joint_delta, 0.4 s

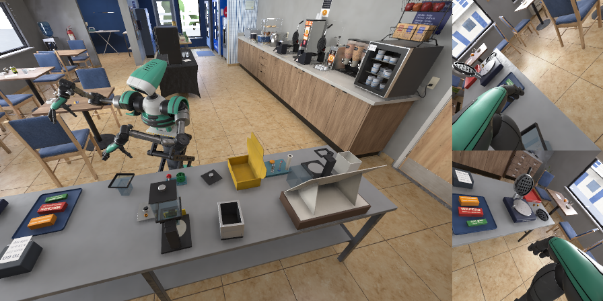R joints 89 85 -40 113 -104 103 -136, 427 -426 373, 0 0 -100, 91 -42 0, 96, tips 15 -12 123, 21 106 124, 4 106 125, -13 107 122, -28 104 102. L joints 73 26 -45 94 78 -87 -18, 518 15 217, 0 0 -100, -29 96 0, 96, tips 15 24 116, 21 -118 117, 4 -119 118, -13 -119 114, -28 -116 94. Torso joints 229. Base. Camera 1183 905 963, -75 -23 -61, -29 96 -1

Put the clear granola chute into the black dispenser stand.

R500499500499500500500500t500500500 L496496498449498514450500t500500500i500500500m500500500 B500500500
